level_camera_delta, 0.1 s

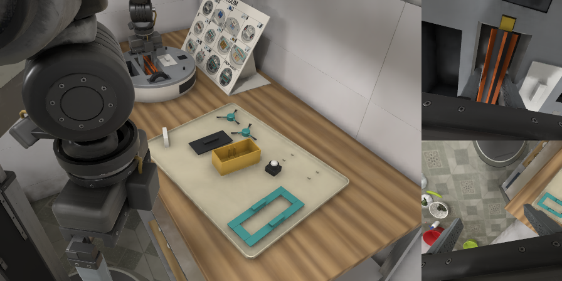R -96 332 220, 0 100 0, 16 0 99, 110. L -232 602 1147, 1 100 0, 90 0 44, 37. Base. Camera 668, 0 64 76, 100 0 0

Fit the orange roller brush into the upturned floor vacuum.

R500500500 L499509499500500500490 B500500500
